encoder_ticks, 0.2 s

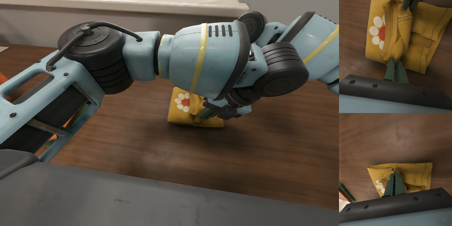R joints 127 28 -85 83 104 -81 54, 585 -78 793, -9 34 -94, 0 -94 -34, 3. L joints 132 -11 -91 81 90 -109 90, 452 -80 792, 9 34 -93, 0 -94 -35, 7. Torso joints 231. Base. Head 8 57. Camera 236 10 1116, 54 8 -84, 14 -99 0
3488,2367,1080,2993,3234,1126,2658,3,3552,1919,1008,2965,3074,811,3072,7,231,0,0,2048,2138,2695

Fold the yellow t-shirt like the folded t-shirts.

3487,2370,1080,3000,3228,1132,2665,18,3551,1915,1008,2959,3073,812,3070,14,231,0,0,2048,2136,2695
